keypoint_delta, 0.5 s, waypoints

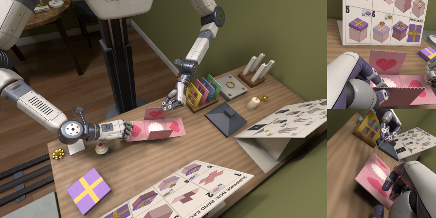R -112 644 340, 39 91 15, 85 -42 31, 15, tips 17 26 106, 17 68 107, 6 44 75, -10 40 66, -21 39 59. L 45 585 442, -75 58 -33, -42 -2 91, 0, tips 15 -43 124, 17 -53 125, 7 -45 62, -10 -42 56, -22 -41 51. Camera 687, 6 80 60, 100 -8 0

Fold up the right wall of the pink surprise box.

R500512502503499501502499503t500499500i499500500m500500500r501500500l501500500 L491500514512500470518500474t508468483i506533480m500500500r500500500l501500500
